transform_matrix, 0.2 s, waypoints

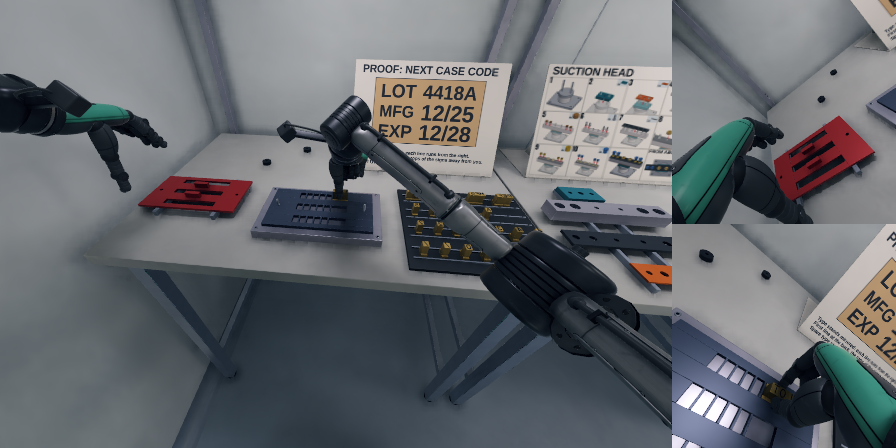R 667 -41 42, 0 0 -100, 99 -17 0, 2, tips 15 35 125, 16 60 125, 7 45 63, -10 43 56, -22 42 51. L 612 332 150, 24 -4 -97, -96 15 -24, 96, tips 15 12 123, 21 -106 124, 4 -106 125, -13 -107 122, -28 -104 102. Base. Camera 181 -4 373, 74 -4 -67, -5 -100 1
right matrix: 0.168 0.986 -0.001 0.667 0.986 -0.168 0.004 -0.041 0.004 -0.001 -1.000 0.042; gripper: 0.002; thumb: 0.015 0.035 0.125; index: 0.016 0.060 0.125; middle: 0.007 0.045 0.063; ring: -0.010 0.043 0.056; little: -0.022 0.042 0.051
left matrix: -0.154 -0.960 0.235 0.612 -0.988 0.149 -0.039 0.332 0.002 -0.239 -0.971 0.150; gripper: 0.096; thumb: 0.015 0.012 0.123; index: 0.021 -0.106 0.124; middle: 0.004 -0.106 0.125; ring: -0.013 -0.107 0.122; little: -0.028 -0.104 0.102
base: 0.000 0.000 0.000

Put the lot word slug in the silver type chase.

right matrix: 0.168 0.986 -0.001 0.667 0.986 -0.168 0.004 -0.042 0.004 -0.002 -1.000 0.040; gripper: 0.004; thumb: 0.015 0.033 0.125; index: 0.016 0.062 0.125; ring: -0.010 0.044 0.056; little: -0.021 0.041 0.051
left matrix: -0.154 -0.960 0.235 0.612 -0.988 0.149 -0.038 0.332 0.002 -0.239 -0.971 0.150
